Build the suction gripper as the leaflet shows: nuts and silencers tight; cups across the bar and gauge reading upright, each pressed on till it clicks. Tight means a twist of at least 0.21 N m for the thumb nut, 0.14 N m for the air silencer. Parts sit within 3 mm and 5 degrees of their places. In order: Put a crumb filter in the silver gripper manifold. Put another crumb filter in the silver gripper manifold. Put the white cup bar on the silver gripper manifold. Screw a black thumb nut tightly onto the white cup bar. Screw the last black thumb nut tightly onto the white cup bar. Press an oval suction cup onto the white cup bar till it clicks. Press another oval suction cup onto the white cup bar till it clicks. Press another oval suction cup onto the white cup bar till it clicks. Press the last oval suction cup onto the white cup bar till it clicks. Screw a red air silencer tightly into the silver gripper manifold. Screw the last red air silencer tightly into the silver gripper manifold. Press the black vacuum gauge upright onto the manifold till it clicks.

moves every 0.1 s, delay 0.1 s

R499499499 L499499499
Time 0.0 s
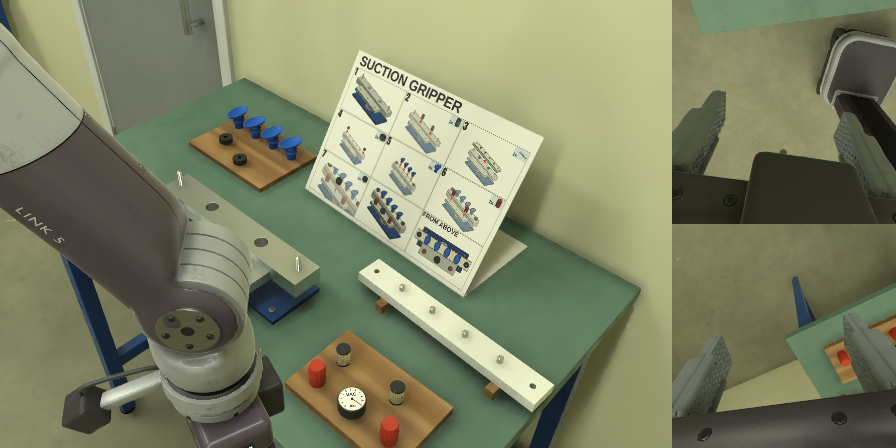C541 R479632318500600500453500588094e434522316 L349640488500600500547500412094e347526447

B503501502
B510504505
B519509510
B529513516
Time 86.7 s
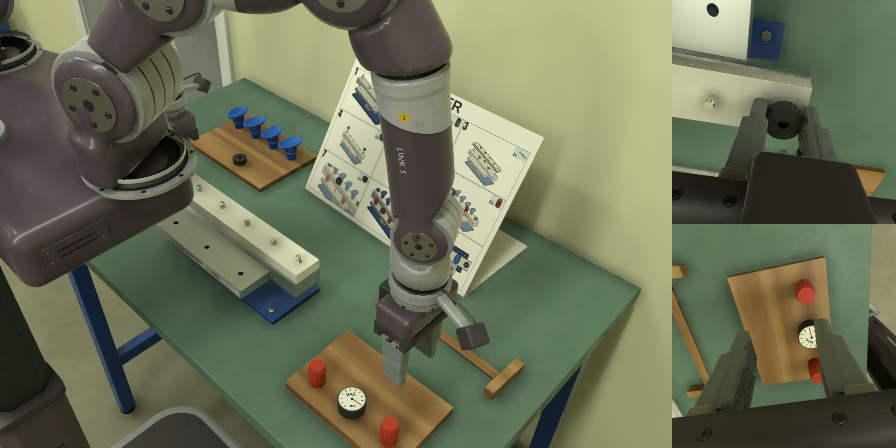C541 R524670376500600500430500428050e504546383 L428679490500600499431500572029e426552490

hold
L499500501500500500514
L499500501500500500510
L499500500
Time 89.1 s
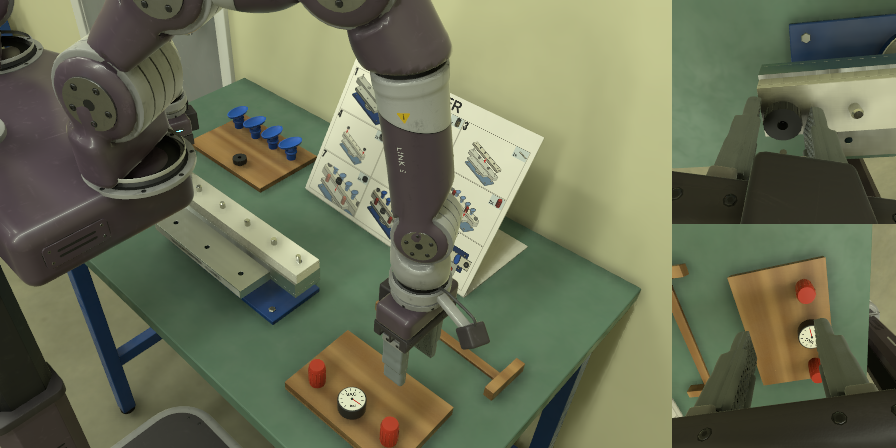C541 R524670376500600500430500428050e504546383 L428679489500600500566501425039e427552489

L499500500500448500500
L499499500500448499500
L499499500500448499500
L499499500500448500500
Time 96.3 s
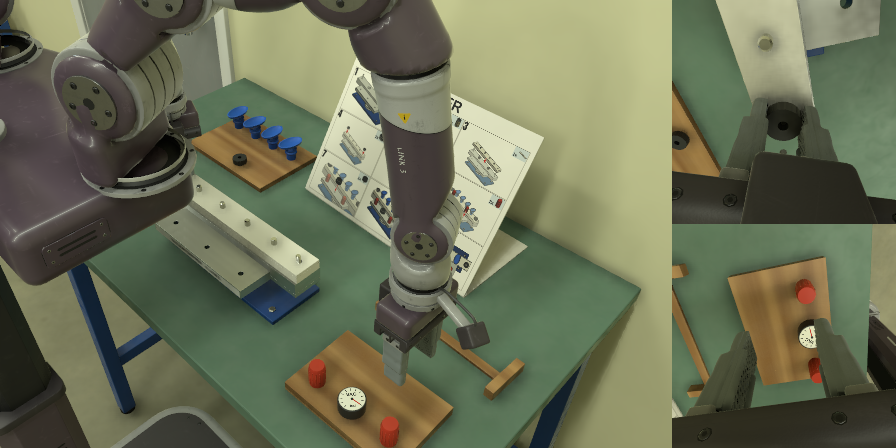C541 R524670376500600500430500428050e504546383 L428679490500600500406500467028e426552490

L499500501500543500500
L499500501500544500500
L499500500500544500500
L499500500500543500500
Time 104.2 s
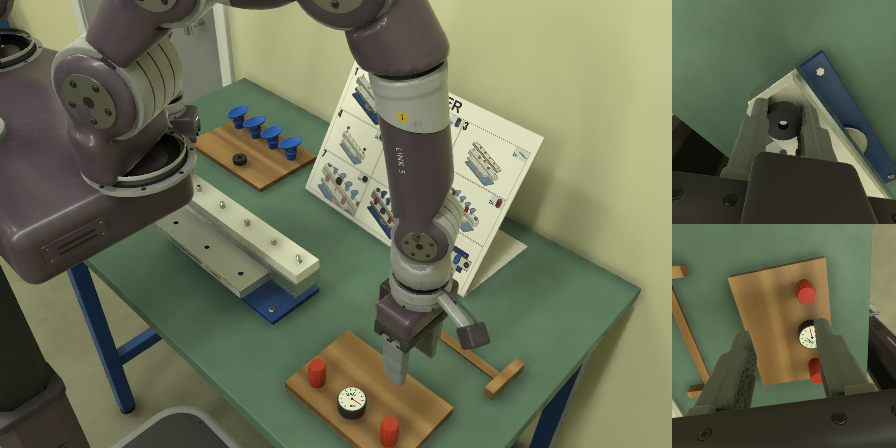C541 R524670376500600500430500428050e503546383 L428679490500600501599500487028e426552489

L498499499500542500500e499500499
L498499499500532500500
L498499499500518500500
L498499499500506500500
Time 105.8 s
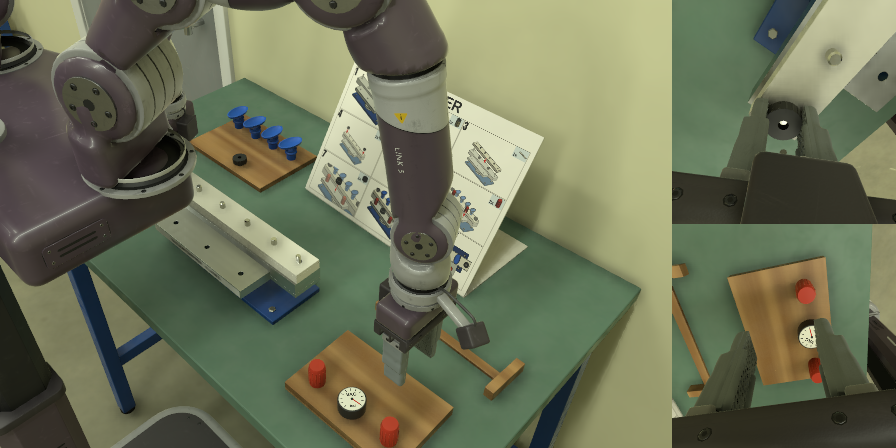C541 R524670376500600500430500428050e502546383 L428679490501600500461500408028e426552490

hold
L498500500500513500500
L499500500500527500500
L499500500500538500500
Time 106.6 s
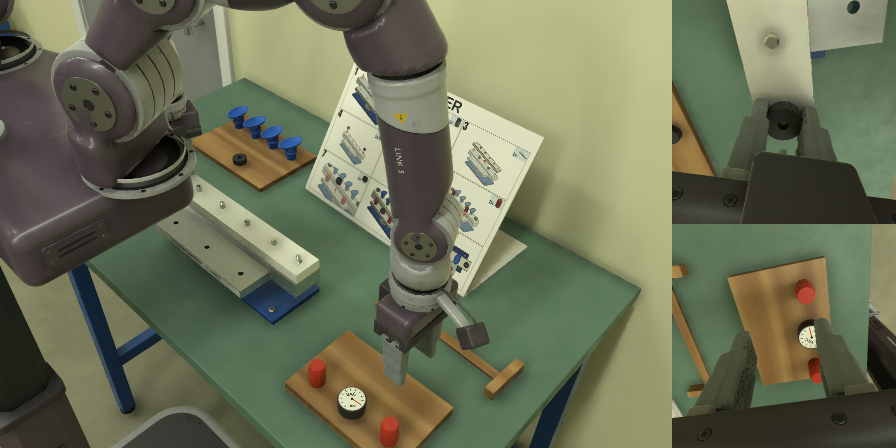C541 R524670376500600500430500428050e503546383 L427680490500600500407500463028e426552490

L499500500500533500500
L499500500500518500500
L499500500500506500500
hold
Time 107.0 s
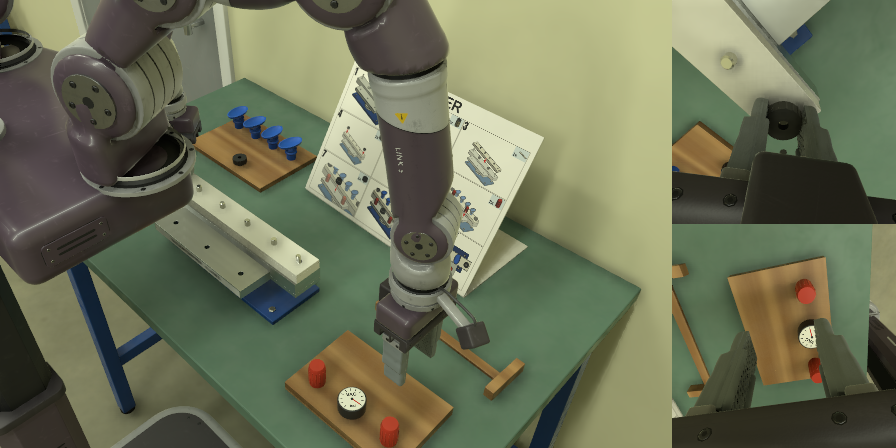C541 R524670376500600500430500428050e503546383 L428680490500600500400500510028e425552489

hold
Re499500500 L499500500500513500500e503500501
L499500500500527500500
L499500500500538500500
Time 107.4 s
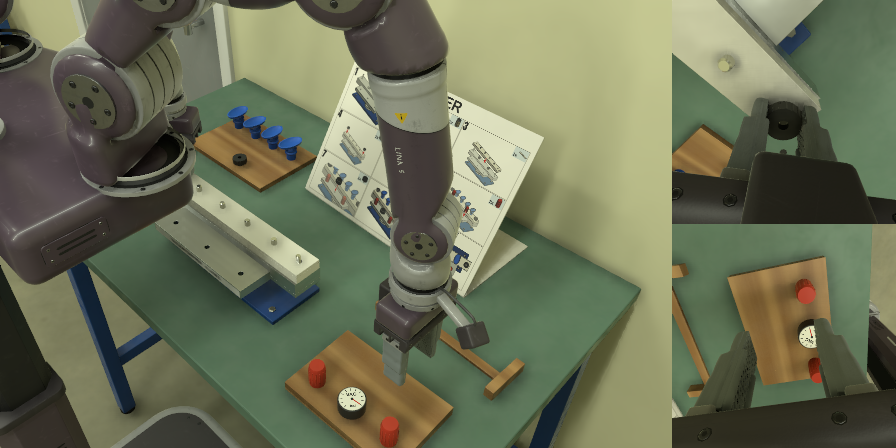C541 R524670376500600500430500428050e503546383 L428680490500600500402500518028e425552489

L499500500500545500500
L499500500500542500500
L499500500500533500500
L499500500500519500500
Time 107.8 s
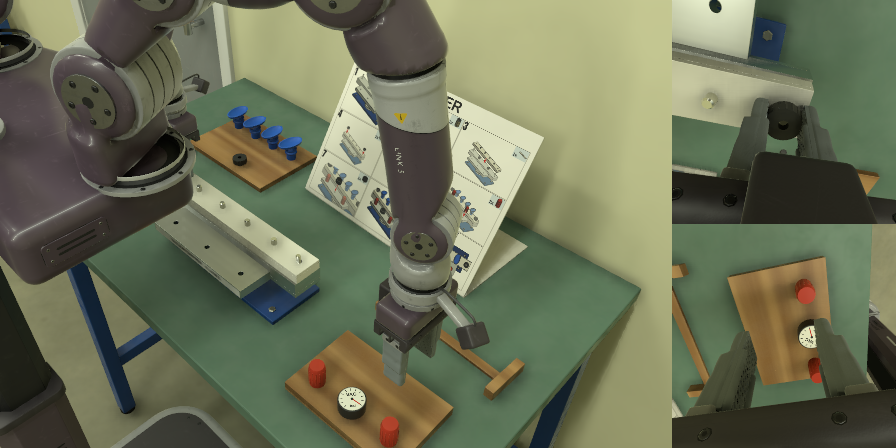C541 R524670376500600500430500428050e503546383 L428680490500600500434500575028e425552489

hold
hold
hold
L499500500500500500514
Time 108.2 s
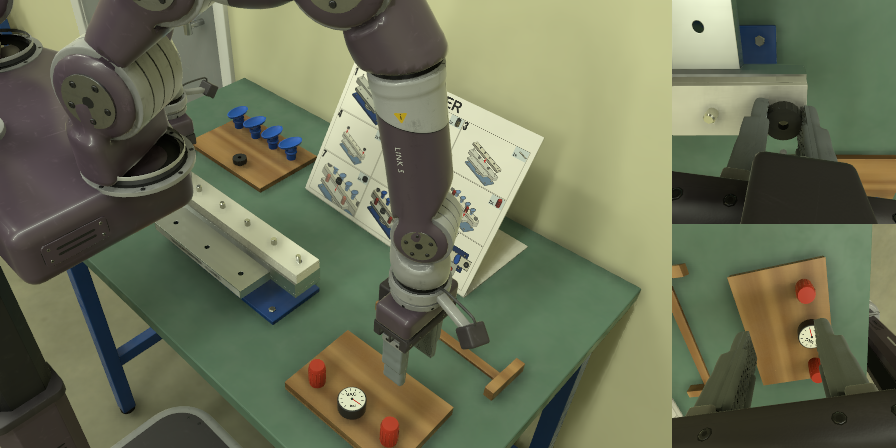C541 R524670376500600500430500428050e503546383 L428680490500600500442500582028e425552489

L499500500500500500512
hold
hold
hold
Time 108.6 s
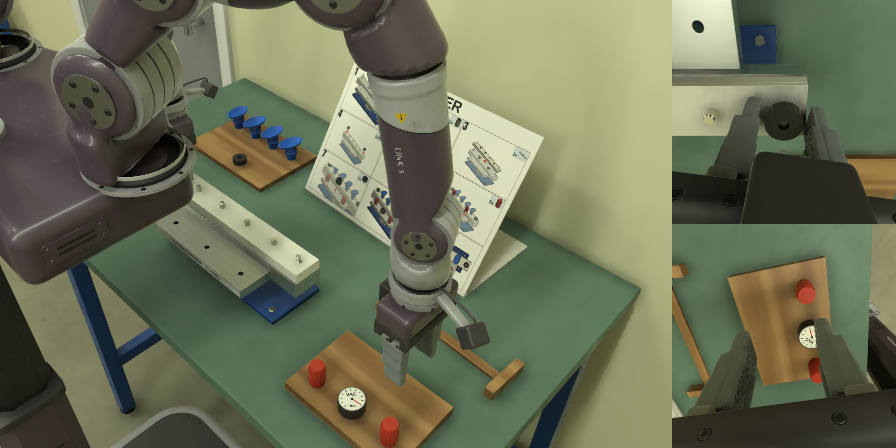C541 R524670376500600500430500428050e503546383 L428680490499600500443500582040e425553489

hold
L498499500500492499500
L498499500500480499500
L499499500500466500500
Re499500500 L499500500500455500500e505500501
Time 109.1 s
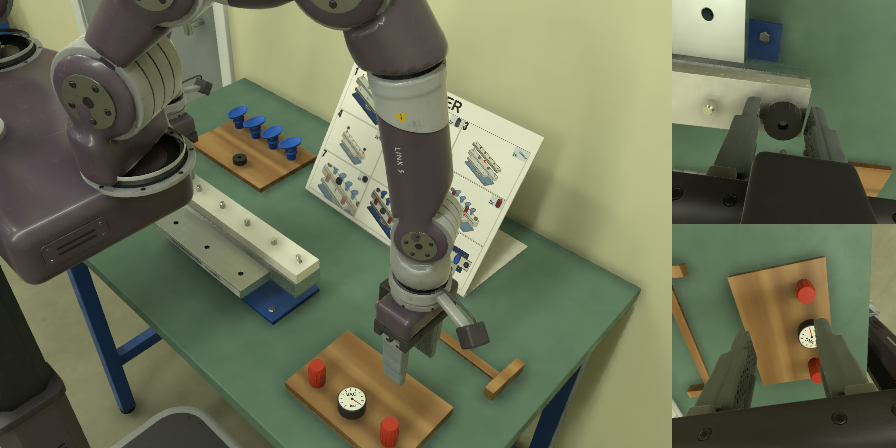C541 R524670376500600500430500428050e503546383 L428680490500600500427500568040e424552489

L499500500500449500500
L499500501500447500500
L498499500500446500500
L498499500500446500500
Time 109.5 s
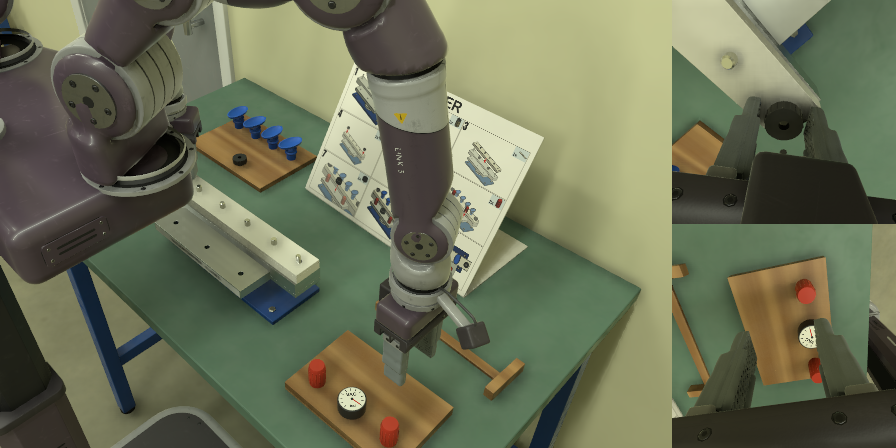C541 R524670376500600500430500428050e502546383 L428680490500600500400500498040e426553489

L499500500500447500500
Re499500500 L499500500500447500500e503500501
L499499500500447500500
L499499500500447500500
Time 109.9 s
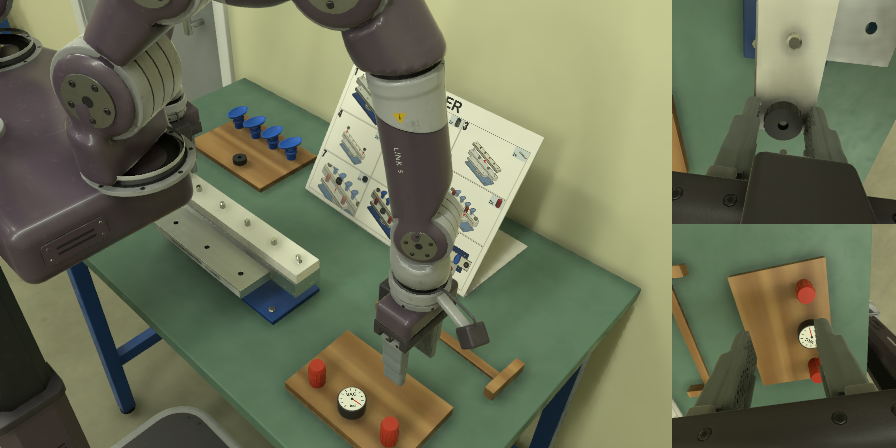C541 R524670376500600500430500428050e502546383 L427680490500600500432500427040e426553489

L499500500500446499500
L498500500500446499500
L498500500500446500500
L499499500500447500500
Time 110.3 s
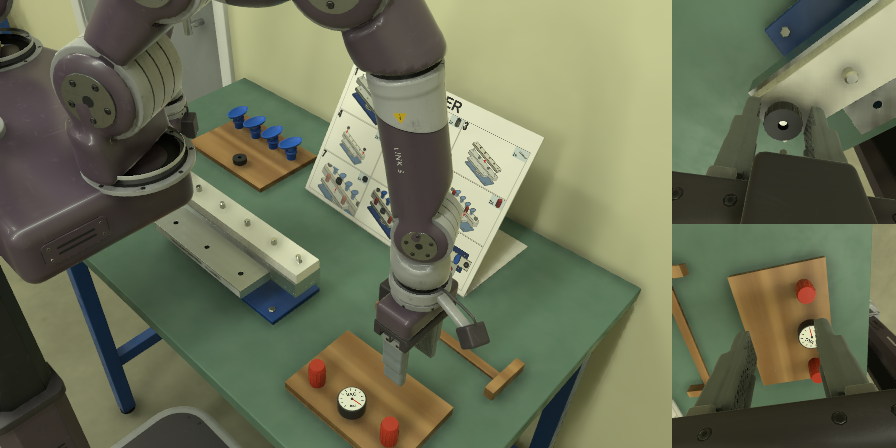C541 R524670376500600500430500428050e502546383 L428680490500600501506501400040e425553489

L499499499500447500500
L499499499499447500500
L499499500500447499500
L498499501500447499500
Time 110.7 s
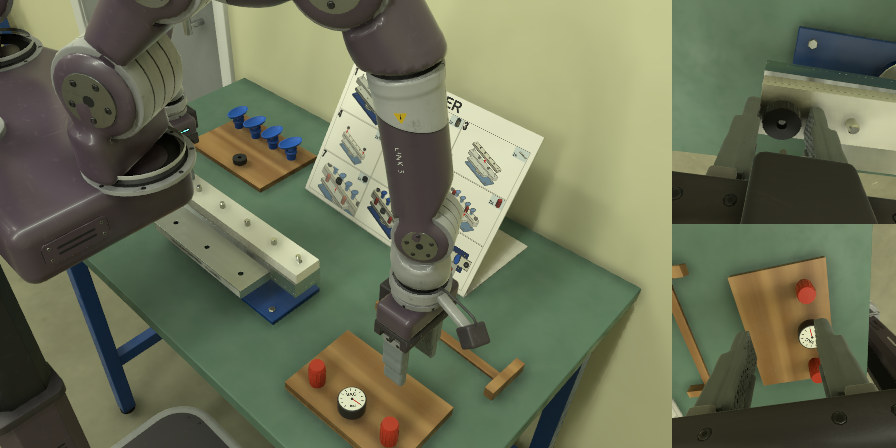C541 R524670376500600500430500428050e502546383 L428680489500600501576501435040e423553488

L499500500500446500500
L500500500500446500500
L500499501500447500500
L499499501500448499500
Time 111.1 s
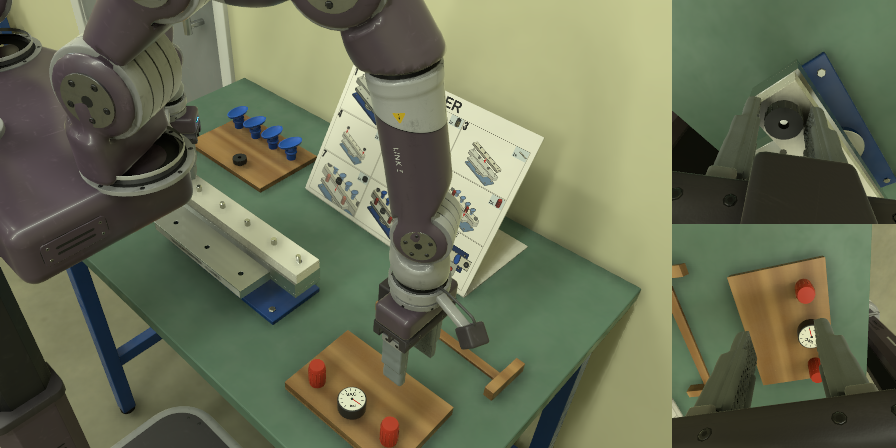C541 R524670376500600500430500428050e502546383 L428680490499600500598501521040e421553487

L498499501500447499500
L498499501500447500500
L499499500500447500500
L499500500500447500500
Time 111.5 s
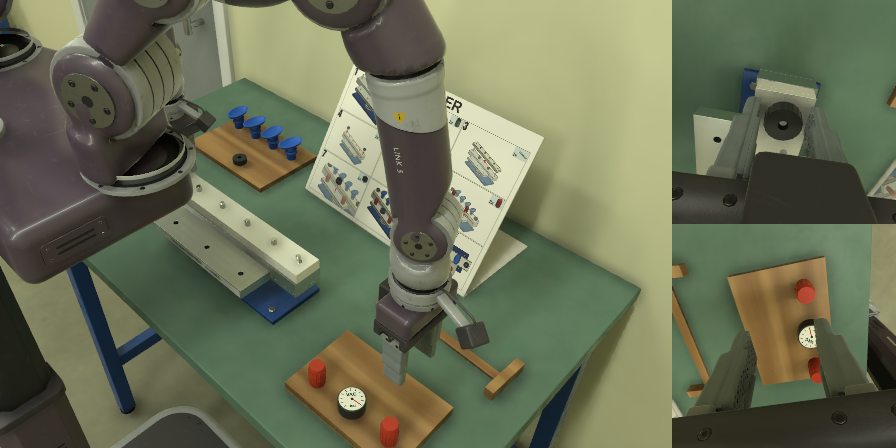C541 R524670376500600500430500428050e502546383 L428680490499600500561501580040e420553487

L499500500500452499500
L499500500500461499500
L499499500500474500500
Re505499499 Le528497511
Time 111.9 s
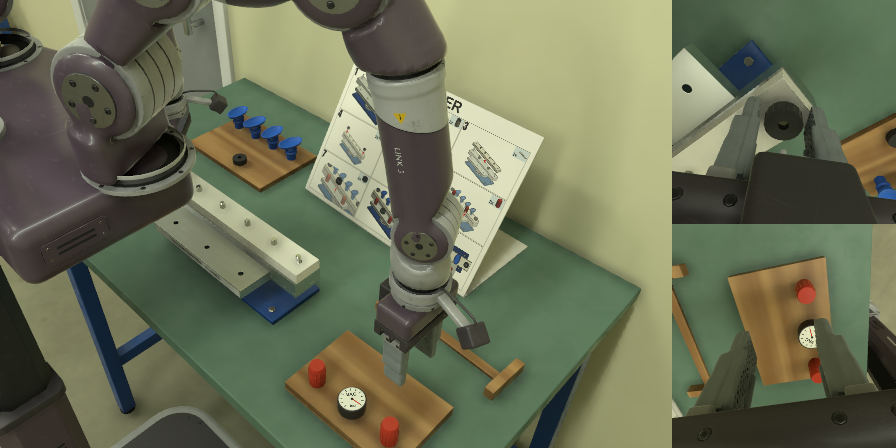C541 R524670376500600500430500428050e502546383 L428680490500600500499500600040e419553487

L499500500500498500500e527498510
L499500500e526498510
Le526498510
hold
hold
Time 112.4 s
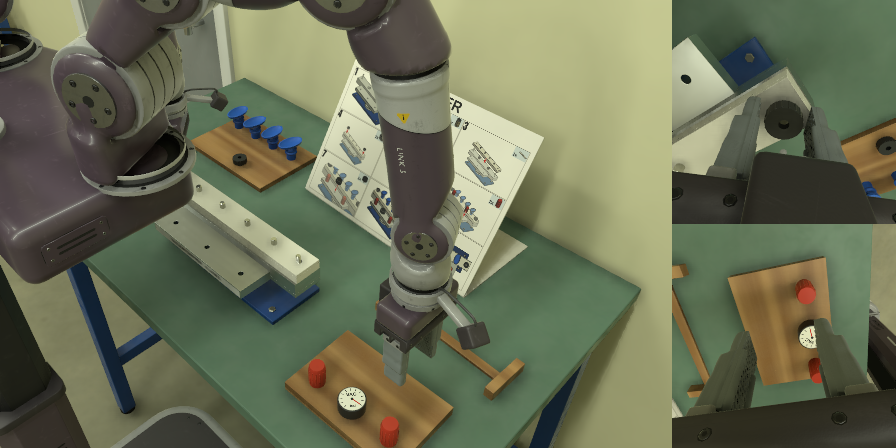C541 R524670376500600500430500428050e503546383 L428680490500600500494500600040e420553487

L498500500500500500496
hold
L499499500500500500496
hold
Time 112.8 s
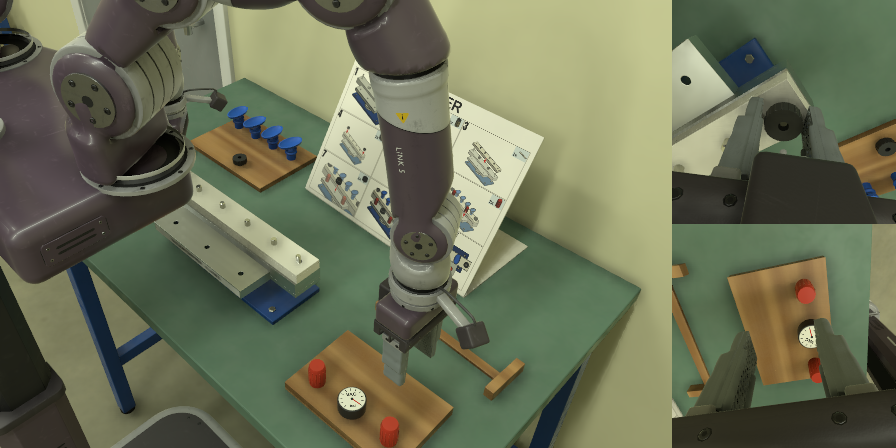C541 R524670376500600500430500428050e503546383 L428680490500600500494500600036e420553487

L499500501500500500496
hold
L499500500500500500496
hold
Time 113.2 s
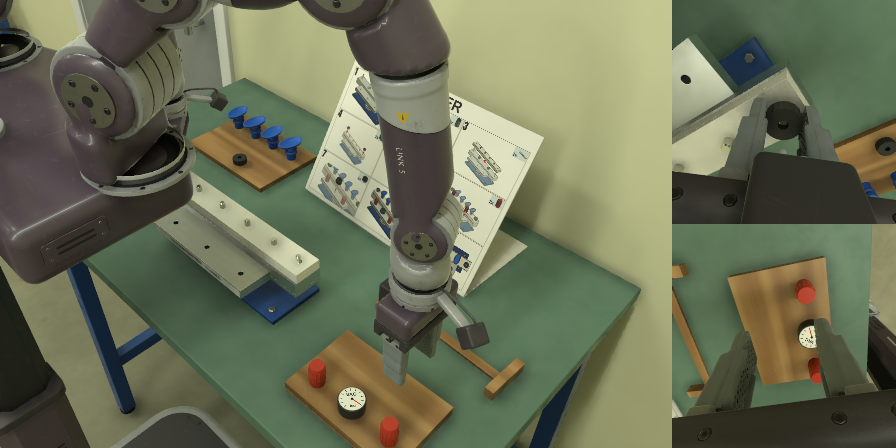C541 R524670376500600500430500428050e503546383 L428680490499600500494500600029e420553487

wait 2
L499500500500512500500
L499500500500525499500
L498500500500536499500
L498500500500543500500
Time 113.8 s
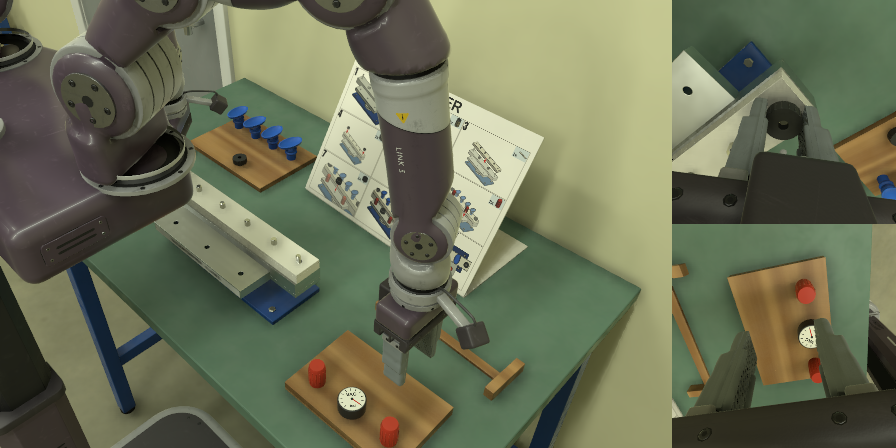C541 R524670376500600500430500428050e503546383 L428680490500600500512500599029e420553487

L498500500500546500500
L498499500500546500500
L498499500500539500500
L498499500500530500500
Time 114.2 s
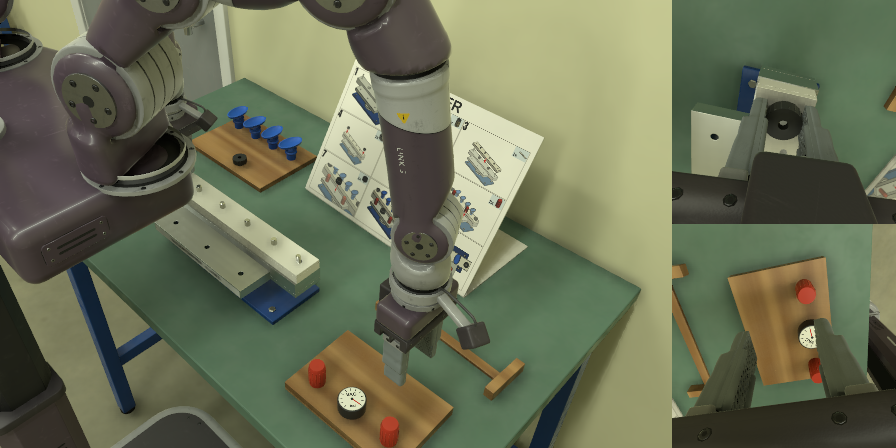C541 R524670376500600500430500428050e503546383 L428680490500600500571500570029e419553487

L498499500500517500500
hold
hold
L498499500500511500500
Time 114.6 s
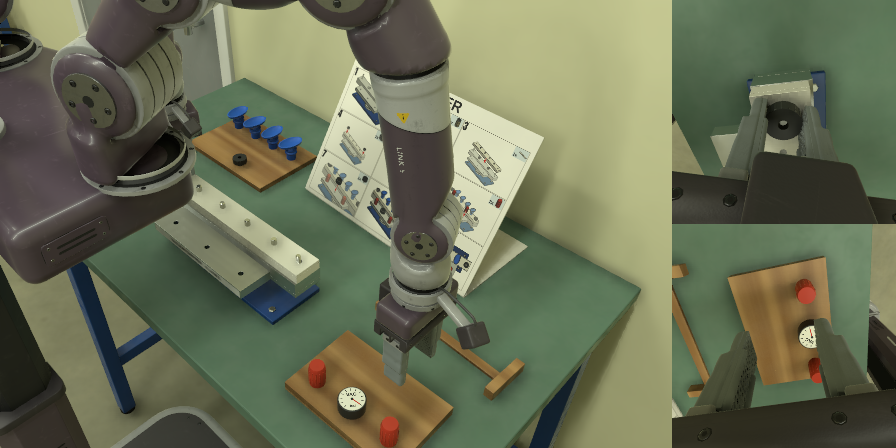C541 R524670376500600500430500428050e503546383 L428680490500600500588500547029e419553487

L498499500500525500500
L498499500500536500500
L498499500500543500500
L498499500500546500500
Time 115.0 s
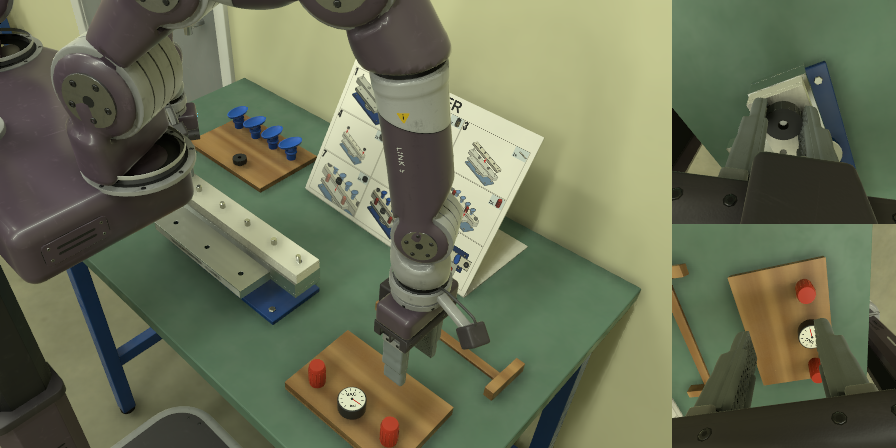C541 R524670376500600500430500428050e503546383 L428680490500600500599500516029e419553487

L498499500500545500500
L498500500500539500500
L498500499500530500500
L498500499500516500500
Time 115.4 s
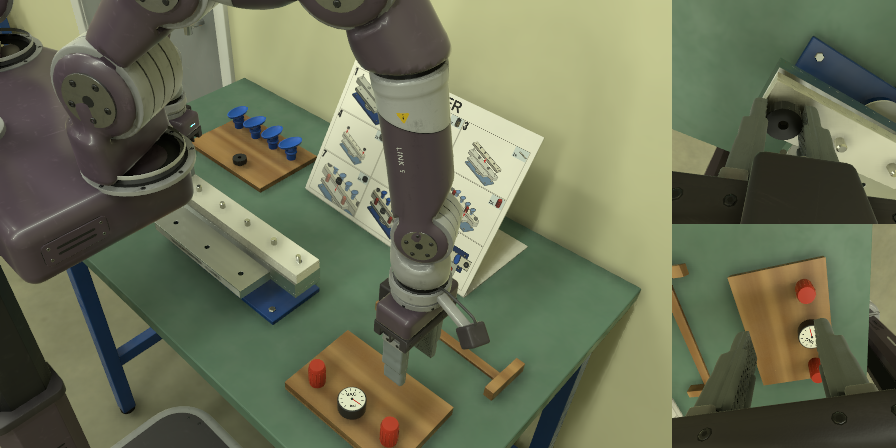C541 R524670376500600500430500428050e503546383 L428680490500600500588500452029e418553486

L498500499500505500500
hold
hold
L498500500500511500500
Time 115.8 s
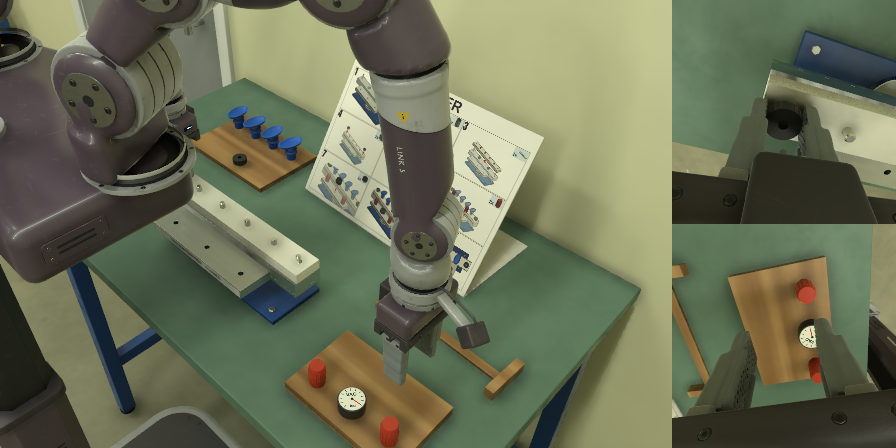C541 R524670377500600500430500428050e503546383 L428680490500600500579500439029e419553486

Re499500500 L498500500500524500500e505500501
Re498500500 L498500500500535500500e510499503
Re498500500 L498500500500543501500e513499504
L498500500500546501500
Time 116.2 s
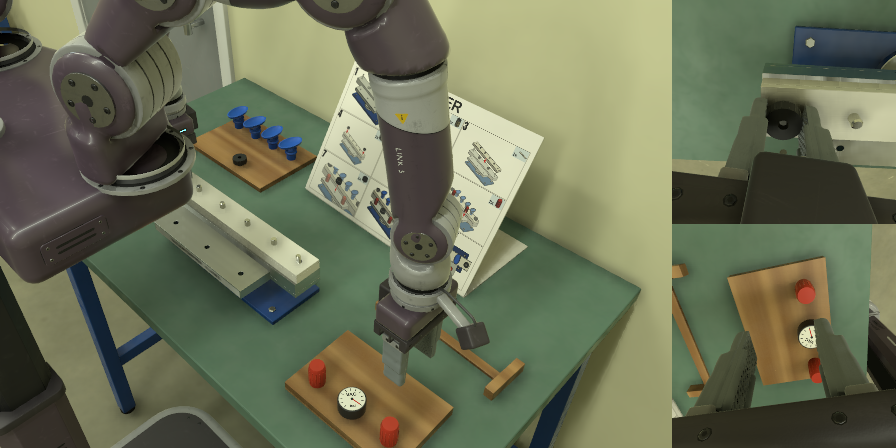C541 R524670376500600500430500428050e503546383 L428680490500600500548500412029e422553488

L498500500500545500500
L499500500500539500496
L499500500500531500500
L499500499500518499506
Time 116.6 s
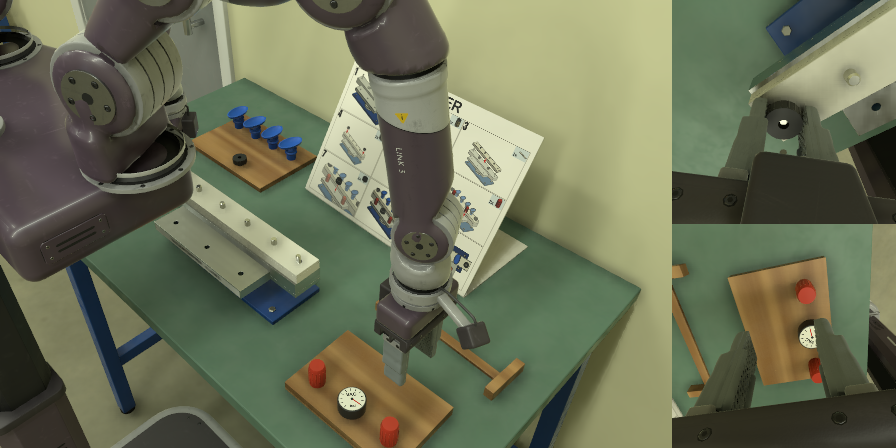C541 R524670376500600500430500428050e503546383 L428680490500600500489500401030e420553487

hold
hold
hold
hold
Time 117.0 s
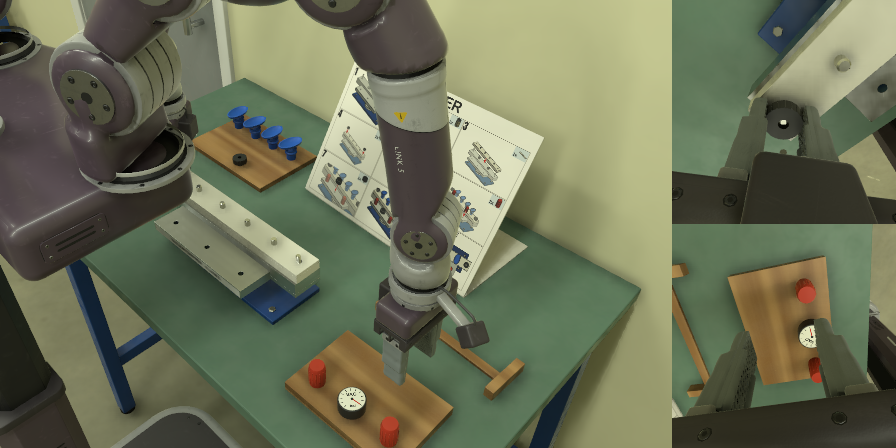C541 R524670377500600500430500428050e503546383 L427680490500600500478500402030e419553487

hold
L499500499500507500504
L499500499500514500500
L499500499500511500500
hold
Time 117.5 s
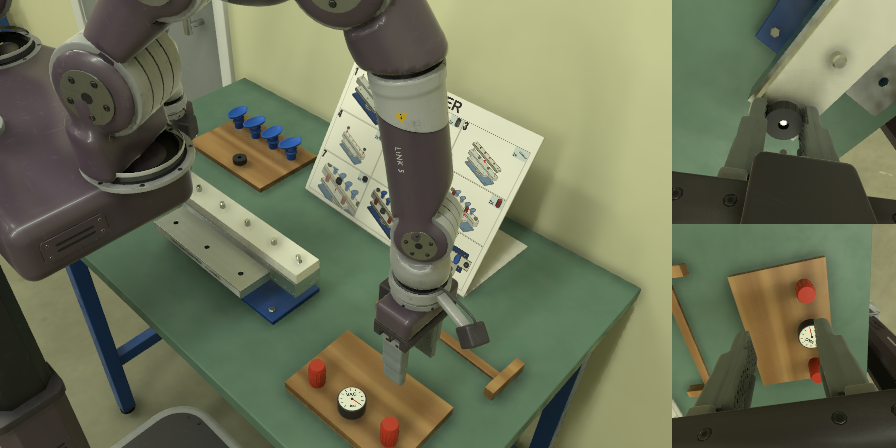C541 R524670377500600500430500428050e503546383 L427680490500600500469500405030e419553486

hold
hold
hold
L499500499500508499500
L499500499500514499500
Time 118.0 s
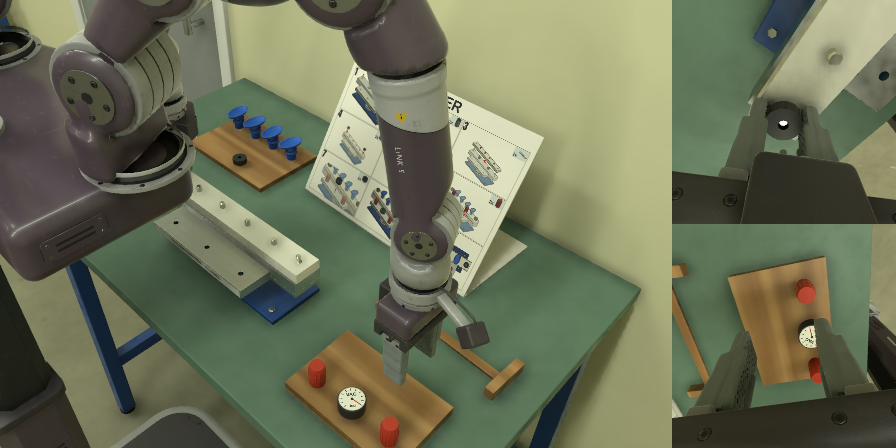C541 R524670377500600500430500428050e503546383 L428680490500600500464500407029e419553486

L498500499500510500500
L498500500
hold
hold
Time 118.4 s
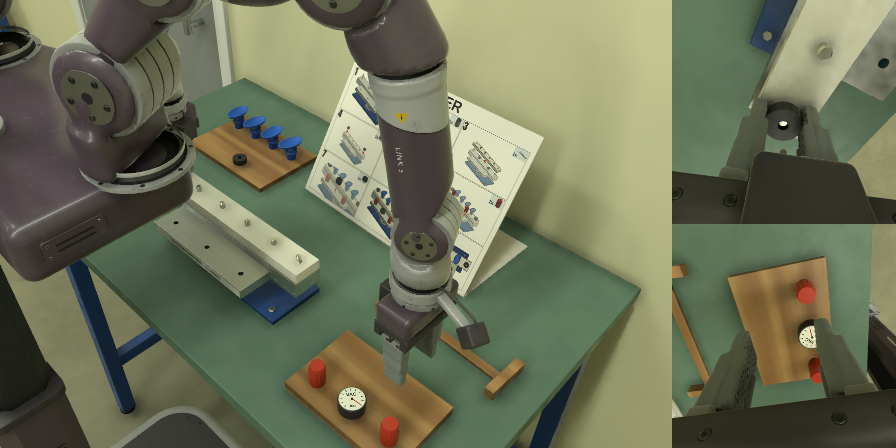C541 R524670376500600500430500428050e503546383 L428680490500600501452501412029e419553486

L498500500500518500504
L499500500500534500500
L499500500499525500500
L499500500500509500500
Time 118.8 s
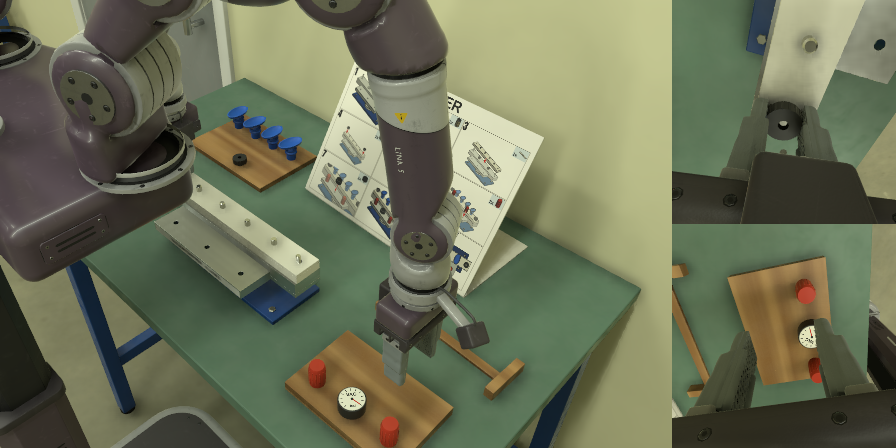C541 R524670377500600500430500428050e503546383 L427680490500600500429500429028e420553487

hold
hold
hold
L499500500500501500504
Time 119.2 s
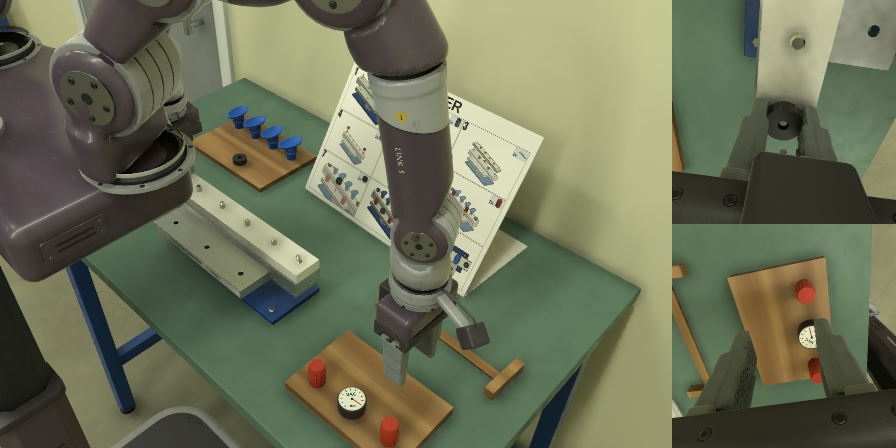C541 R524670376500600500430500428050e503546383 L427680490500600500427500432028e419553487

hold
hold
L499500500500507500500
L499500500500511499500
L499500500500509499500
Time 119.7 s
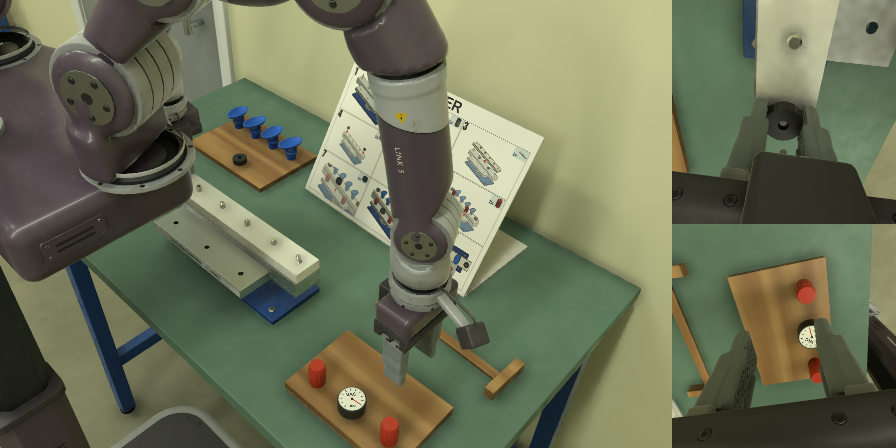C541 R524670376500600500430500428050e503546383 L427680490500600500423500436028e419553487

hold
hold
L499500500500501500515
hold
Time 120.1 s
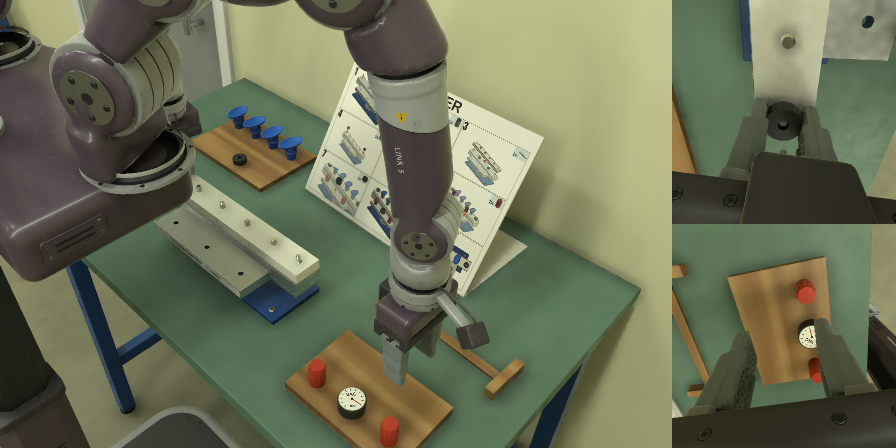C541 R524670376500600500430500428050e503546383 L427680490501600500421501439029e419553487

L499499500
hold
hold
hold
L499494500
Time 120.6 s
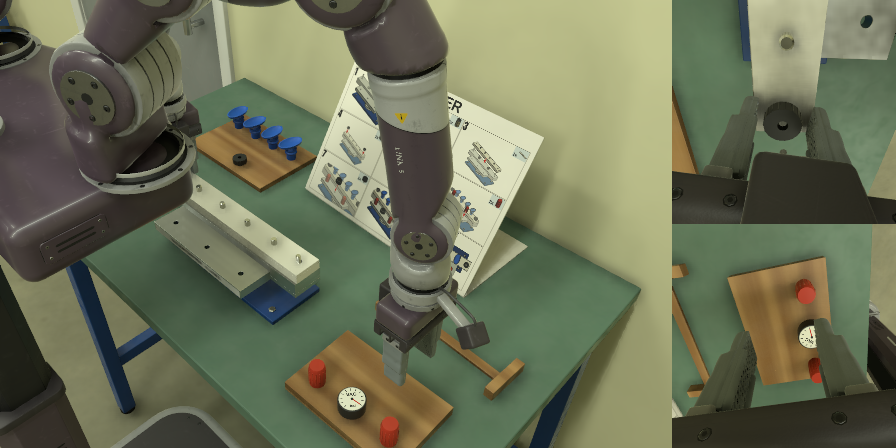C541 R524670376500600500430500428050e503546383 L427680490501600500420501440043e419553486

L499487500
L498483500
L498482501
L498488501
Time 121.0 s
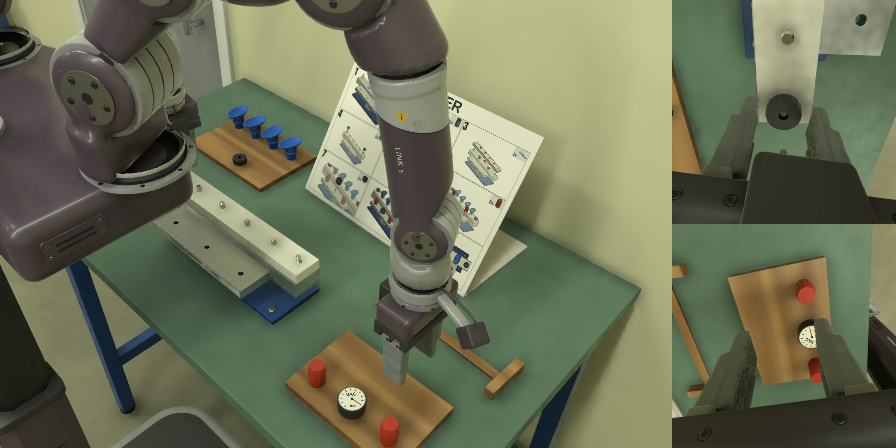C541 R524670376500600500430500428050e503546383 L427675490501600500420501440043e418549486

hold
hold
L499500500
hold
